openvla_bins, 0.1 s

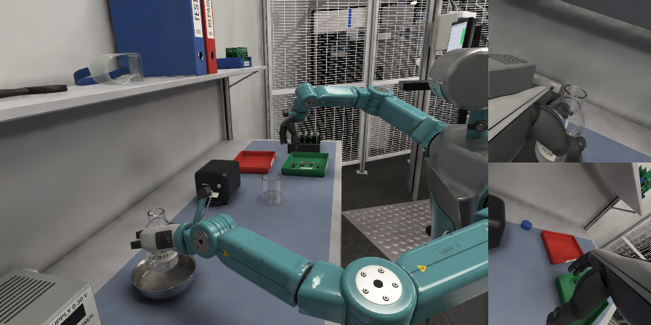R 179 -74 1237, 6 95 31, -35 -28 90, 83, tips 15 -2 124, 21 95 125, 4 96 125. L -197 172 735, -20 20 96, 96 -14 23, 47, tips 15 -16 124, 21 -76 124, 5 -81 125. Camera 1362, -6 -95 -31

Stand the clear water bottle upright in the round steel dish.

128 128 128 128 128 128 220 128 128 128 128 128 128 128 128 128 128 128 128 128 128 128 85 128 128 128 128 128 128 128 128 128
